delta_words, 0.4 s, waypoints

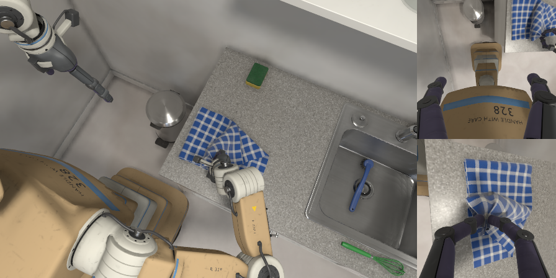R 32 924 203, -11 91 40, 45 -31 84, 3, tips 0 -11 144, 0 9 144. L -276 542 290, 0 100 0, 90 0 -43, 126, tips 0 75 146, 0 -74 147. Camera 1956, 1 96 29, 100 -1 0

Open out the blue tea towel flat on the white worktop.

R left 80 down 22 near 4 tipnear 15 ccw 2 tipleft 3 close 3t500517491i500476487 L away 1 tipaway 0
